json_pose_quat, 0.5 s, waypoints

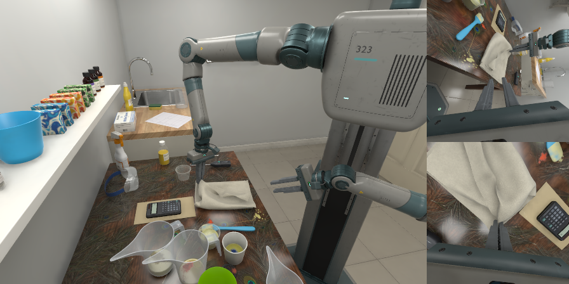R 182 -579 840, 10 -3 -99, 96 -25 10, 3. L 109 -234 912, 0 -85 -53, -17 -52 83, 24. Camera 862 -38 1508, -73 -50 -46, -56 83 0
{"right": {"position": [0.182, -0.579, 0.840], "rotation": [0.042, 0.791, 0.609, 0.030], "gripper": 0.003}, "left": {"position": [0.109, -0.234, 0.912], "rotation": [0.482, 0.872, -0.074, 0.040], "gripper": 0.024}}

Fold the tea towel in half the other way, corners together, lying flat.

{"right": {"position": [0.178, -0.587, 0.843], "rotation": [0.043, 0.791, 0.609, 0.033], "gripper": 0.005}, "left": {"position": [0.110, -0.234, 0.912], "rotation": [0.483, 0.872, -0.071, 0.039]}}
